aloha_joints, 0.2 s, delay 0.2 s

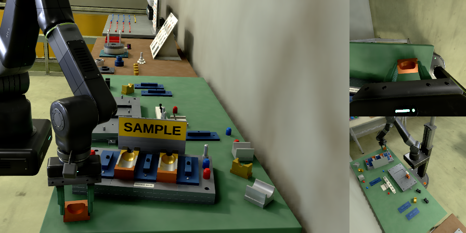R joints 50 45 91 0 44 33, 319 -413 891, 0 0 -100, -99 -12 0, 50. Torso joints 487. Base. Camera 423 -1146 1412, 13 92 -37, 99 -12 6
[0.875, 0.780, 1.594, -0.007, 0.765, 0.580, 0.45, 0.487, 0.000, 0.000, 0.000]

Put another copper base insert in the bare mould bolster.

[0.875, 0.771, 1.593, -0.006, 0.773, 0.580, 0.36, 0.487, 0.000, 0.000, 0.000]
